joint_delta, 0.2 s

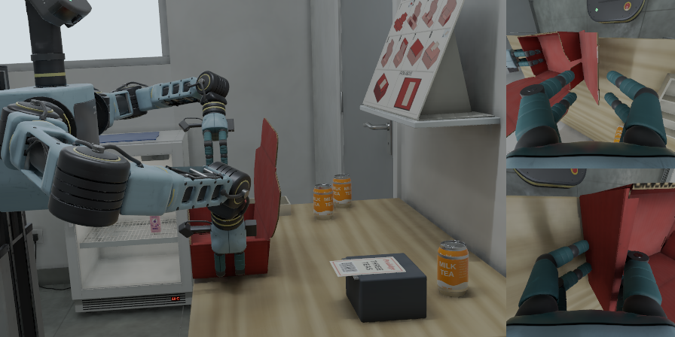R joints 72 62 -91 120 94 -55 -39, 390 -113 30, -1 51 -86, 0 86 51, 6, tips 19 -9 127, 19 13 129, -19 15 129, -19 -6 126. L joints 85 84 -77 124 -64 79 130, 372 227 175, 0 -48 -88, 0 88 -48, 44, tips 19 30 131, 19 -30 131, -19 -30 131, -19 30 131. Torso joints 657. Base. Camera 391 -1235 433, 5 98 -18, 100 -6 -5

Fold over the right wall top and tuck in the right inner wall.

R499502501500502501497494t500505498i500487494m500483492r500512494 L500499500500500501501499t500500500i500500500m500500500r500500500 B543491499
